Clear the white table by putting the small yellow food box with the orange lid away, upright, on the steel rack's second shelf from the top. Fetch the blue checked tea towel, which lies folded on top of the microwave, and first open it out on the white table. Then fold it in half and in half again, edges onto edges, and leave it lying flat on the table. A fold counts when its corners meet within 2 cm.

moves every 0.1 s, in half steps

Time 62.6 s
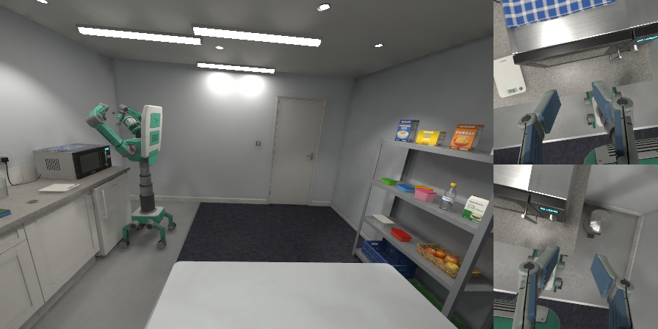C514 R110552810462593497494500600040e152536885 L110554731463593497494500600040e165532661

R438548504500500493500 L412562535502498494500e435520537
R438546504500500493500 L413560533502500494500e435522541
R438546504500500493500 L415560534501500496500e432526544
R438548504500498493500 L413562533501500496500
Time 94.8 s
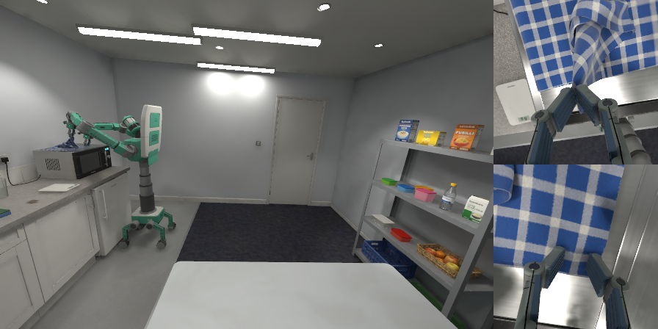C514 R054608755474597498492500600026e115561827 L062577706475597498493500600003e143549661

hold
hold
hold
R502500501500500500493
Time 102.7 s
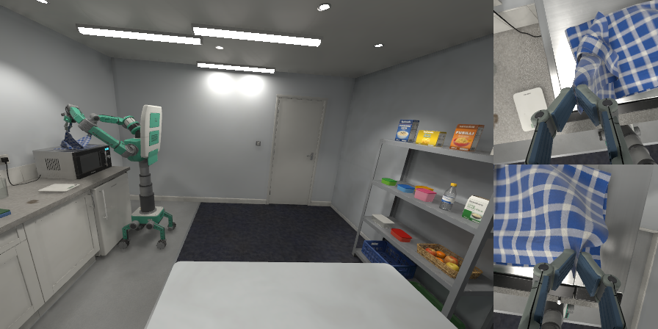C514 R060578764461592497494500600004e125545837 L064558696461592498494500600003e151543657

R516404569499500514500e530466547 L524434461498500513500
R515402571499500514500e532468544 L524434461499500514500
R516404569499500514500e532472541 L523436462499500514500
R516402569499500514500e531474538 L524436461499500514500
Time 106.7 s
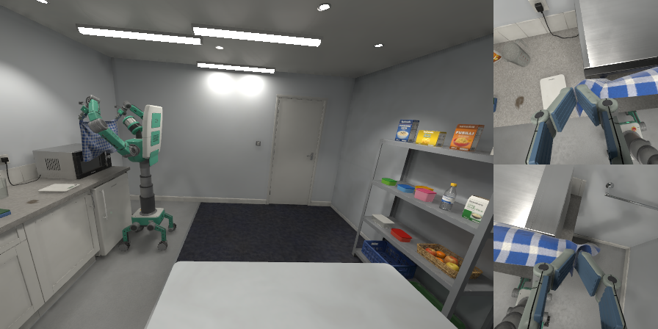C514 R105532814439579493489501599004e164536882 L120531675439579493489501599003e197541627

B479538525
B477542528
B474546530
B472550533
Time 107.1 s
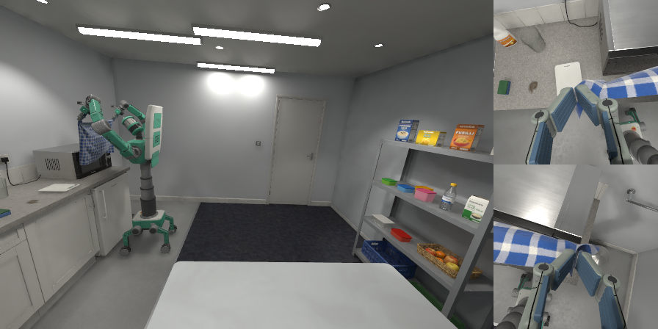C514 R112532790439579488482501598004e166536862 L138531652440579488482500598003e219541611

B470554535
B468557538
B467561539
B465563541
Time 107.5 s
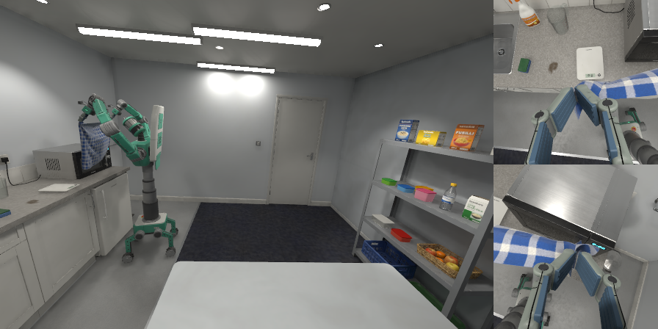C514 R126532758441579482471501596004e172536836 L165531624441579482471500596003e250541591

B464565542
B463566543
B463567544
B462568545
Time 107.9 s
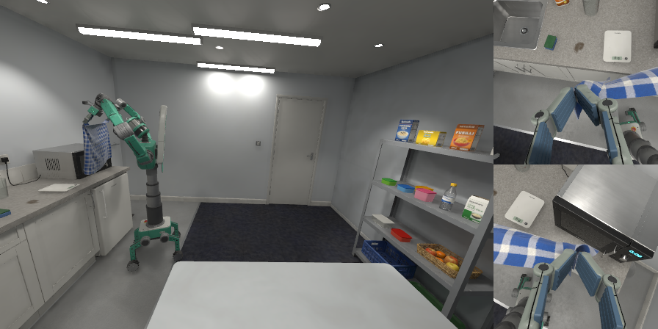C514 R145532723443579475460500592004e181536806 L202531594444579475460500592003e289541573

B461568545
B461569545
B462568544
B463567543
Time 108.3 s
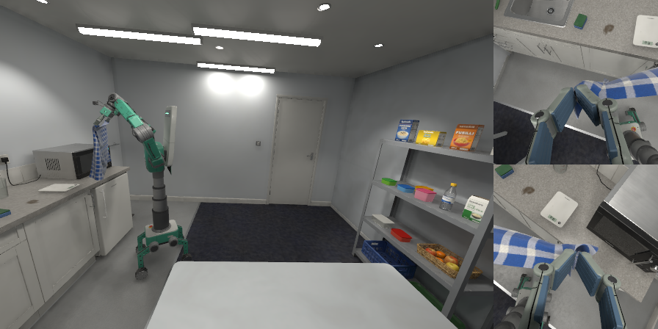C514 R170532689447579468449500586004e195536777 L243531569447579468449500586003e332541559

B464564542
B464563541
B465561540
B467559538
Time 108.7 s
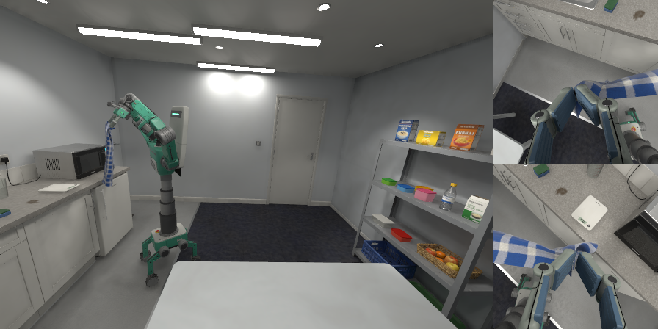C514 R198532661451579462439500579004e212536751 L283532550451579462439500579003e373541551

B470555536
B472551534
B474548531
B476544529
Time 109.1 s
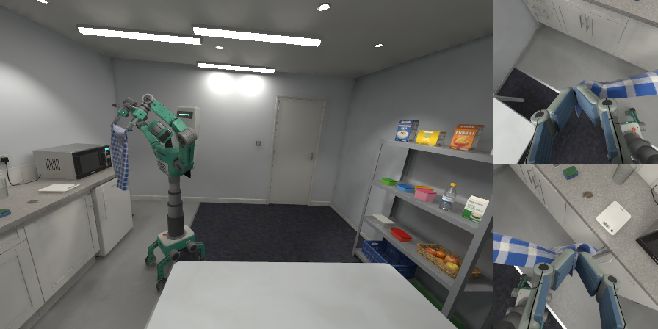C514 R222532640455579458431500573004e227537732 L319532538455579458431500573003e407540548

B478540526
B481535523
B484531519
B487525516
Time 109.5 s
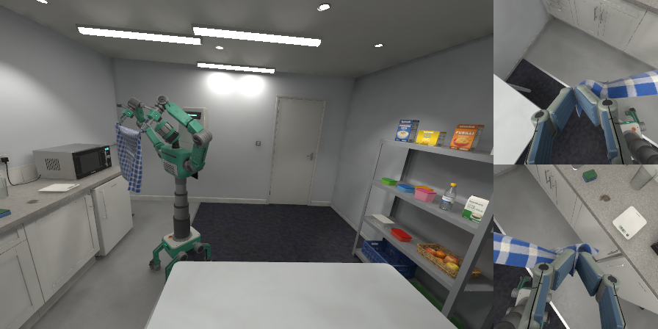C514 R241532628458579455427500568004e239537719 L343531533458579455427500568003e431540548

B490520513
B493514510
B495509506
hold
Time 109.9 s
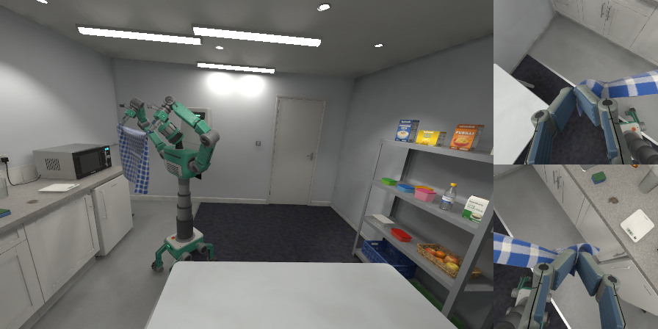C514 R248532622459579453425500566004e244537714 L354532530459579454425500566003e441540549

B500503502
B503508504
B505515508
B506521511
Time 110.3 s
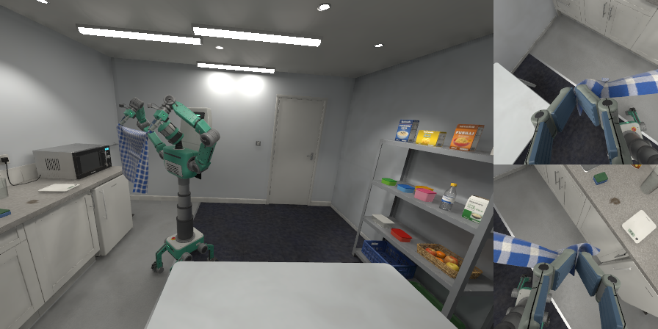C514 R248532621461579452424501565004e245536710 L355531530461579452424501565003e444540547

B507527514
B508533517
B510538521
B511542524
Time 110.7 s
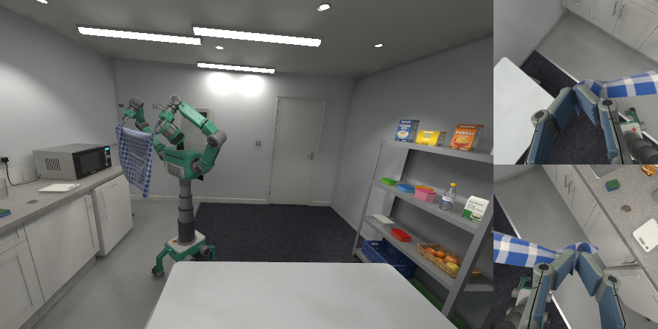C514 R259532603463579451421501561004e251536693 L370531518463579451421500561003e458541540

B512546527
B513550529
B514555531
B516560533
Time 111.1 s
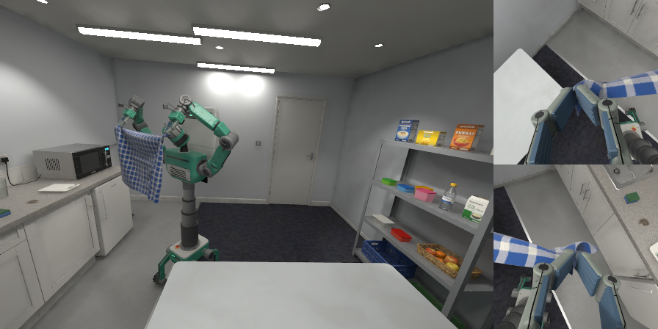C514 R275532578467579448416501554004e260536667 L393531502467579448416501554003e479541532

B516564535
B517567537
B517570539
B518571540
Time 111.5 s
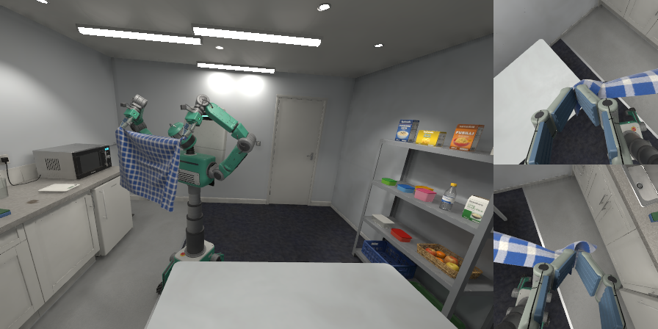C514 R301532547472579445411501545004e276536634 L426531483472579445411500545003e508541522

B518573541
B518575542
B518576542
B518576543
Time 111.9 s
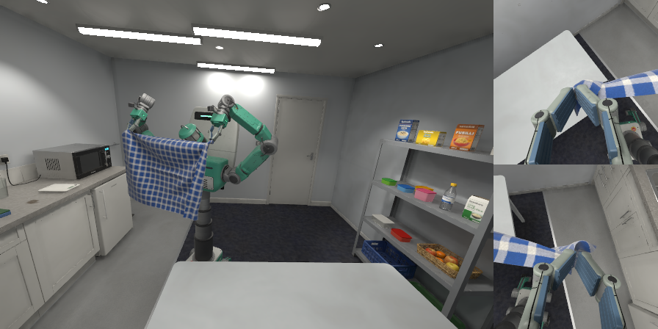C514 R333532515479579442406501534004e298536599 L465531467479579442406500534003e542541516

B519576542
B519576543
B519575542
B517573541
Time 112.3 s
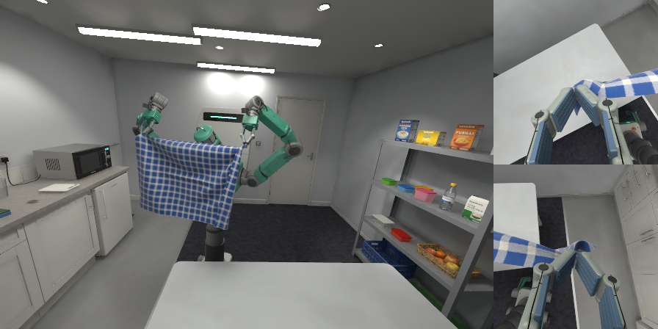C514 R370532487486579440403500523004e324536566 L506531456486579440403500523003e576541513

B517572540
B517570539
B517566537
B516563535
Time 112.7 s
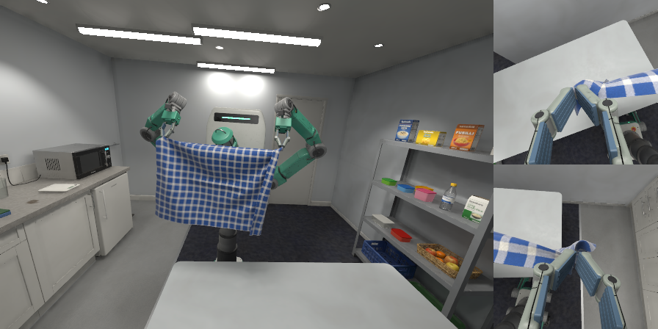C514 R407532466493579439401500512004e352536539 L546531450493579439401500512003e608541514

B515560533
B514556531
B513551529
B512546526
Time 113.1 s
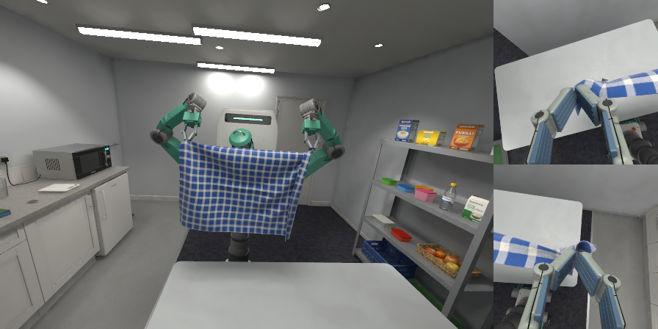C514 R438532452498579438400500503004e377536520 L579532448498579438400500503003e634541518

B511542523
B510537521
B508531518
B507525515
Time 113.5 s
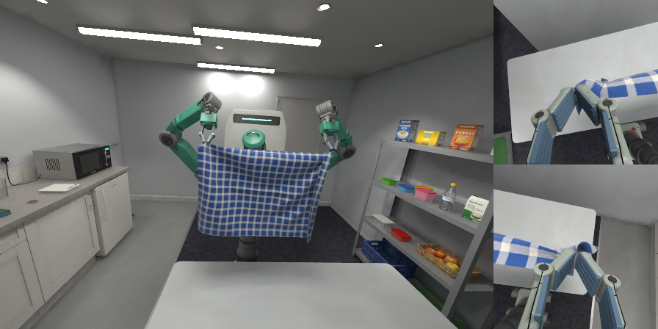C514 R460532443502579438400500497004e394537508 L600532448502579438400500497003e651540522

B505520511
B504514508
B502508504
hold
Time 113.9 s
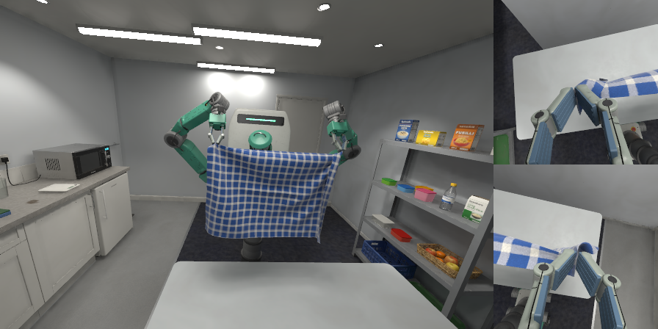C514 R469532441504579438400500494004e401537503 L609532449504579438400500494003e657540523

hold
hold
hold
hold
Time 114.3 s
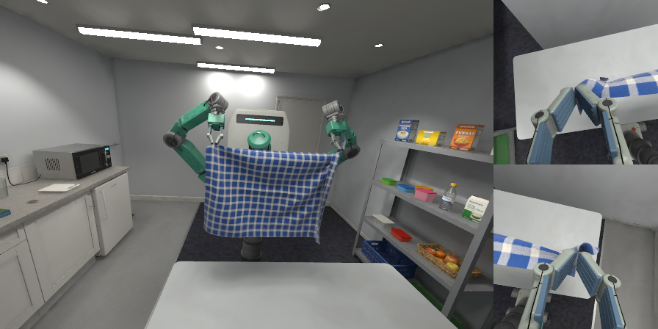C514 R467532441504579438400501494004e401537503 L607531449504579438400500494003e657540523

hold
hold
hold
hold
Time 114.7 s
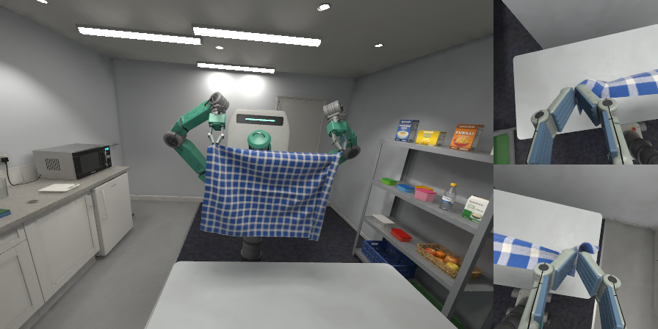C514 R468532441504579438400500494004e402536503 L608531449504579439400500494003e658541524

hold
hold
hold
R505504494 L505504494
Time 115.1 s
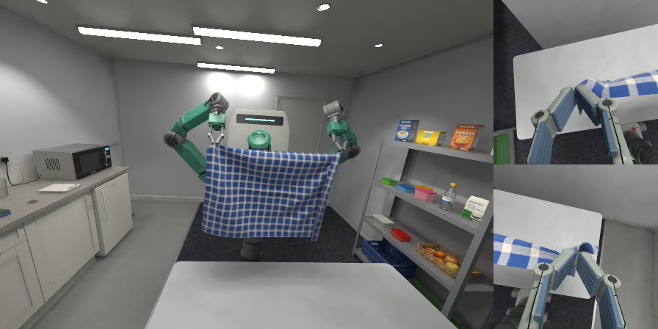C514 R468532441504579438400500494004e402536503 L608531449504579439400500494003e658541524

R513512482 L514512481
R527524460 L527524460498500499500
R537534443497500500500 L538536441497500500500
R547544426e529504454 L547546426
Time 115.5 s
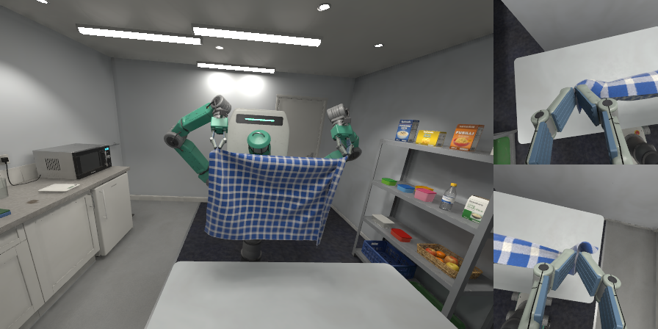C514 R473537433504578438400500494004e405536499 L613536441504578438400500494003e660544521

R552550419496500499500e535506446 L552552419497500500500
R555552416496500499500e539506444 L555552416496500499500
R553552418e542508447 L555552416
R551550418496500499500e546510444 L553550418496500499500
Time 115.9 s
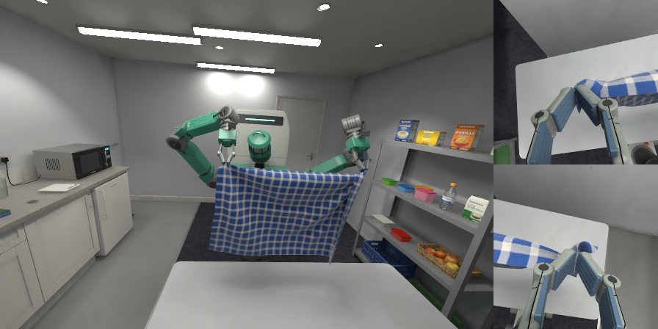C514 R484548416504577437400500494004e413537488 L624548424504578437400500494003e664550516

R551550418496500499500e550512445 L552552419493500500500
R551550418496500499500e553514445 L551550418
R551552418496500499500e557518443 L552552416
R549552417494500501500e559522444 L550550415496500499500
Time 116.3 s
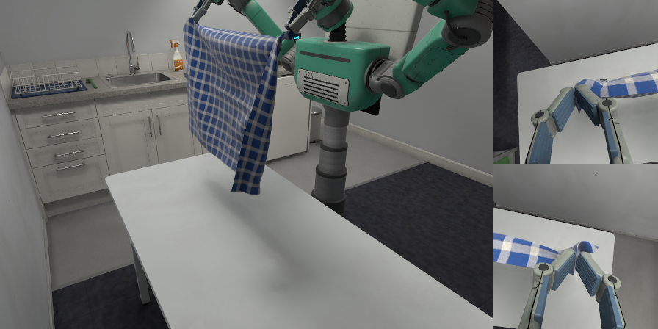C525 R459511570444576468451500587004e498492669 L528511448443576468451500587003e634509466

R446554420496500506500e478526421 L446552420496500505500
R445554423e479532423 L445552423496500506500
R442554426496500505500e479536423 L444554425496498506500
R439558430495500507500e480542425 L441556429495498507500
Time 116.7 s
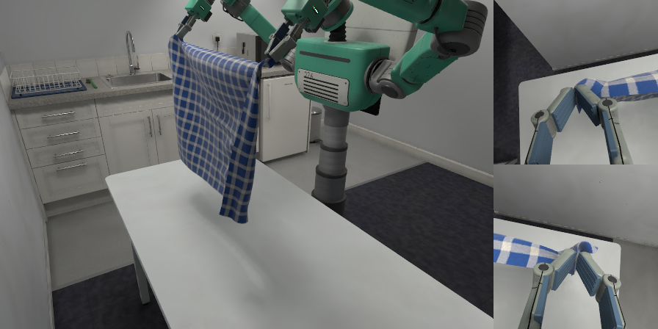C525 R447523553442574467451500587004e494497654 L517523430441574467451500587003e627514463

R438560431494500510500e481546424 L437558433495500507500
R437562433496500509500e485552422 L437560433496500509500
R437558433495500507500e488556419 L437556433496500509500
R441554438495500507500 L443552437495500507500
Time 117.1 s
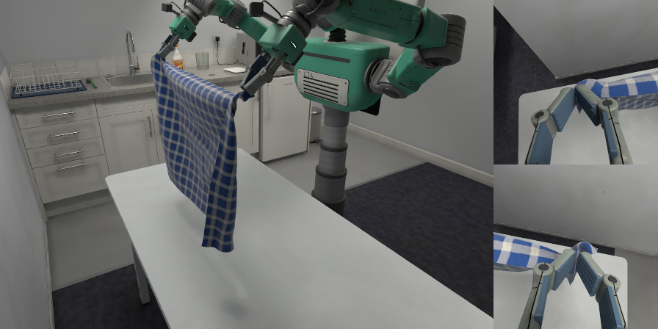C525 R434536537438570465451500587004e491507639 L504537415438570465451500587003e615520462

R449546448495500507500 L449544448495500507500
R464532465496500506500 L464532465
R478518480 L479516481497498504500
R491504496497500504500 L491502496
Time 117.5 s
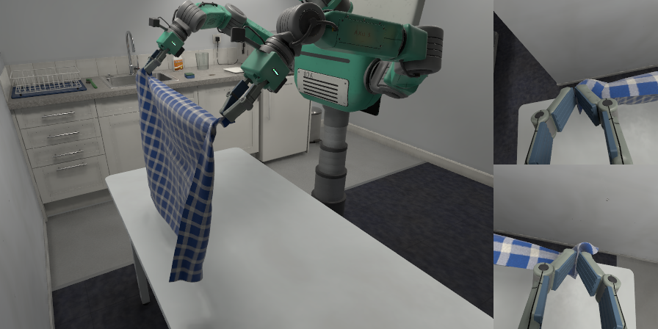C525 R426545528436568464451500587004e491514628 L495545406436568464451500587003e606525462

R499498503
hold
hold
hold
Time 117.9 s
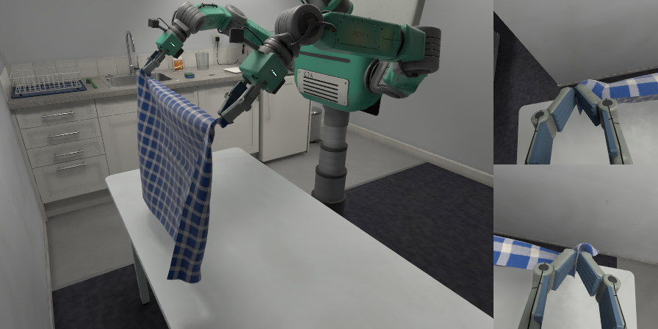C525 R425545528435567463451500587004e491515628 L495545406436567463450500587003e605525462

hold
hold
R507506510 L509504509
R516518514501500497500 L516516514501500497500
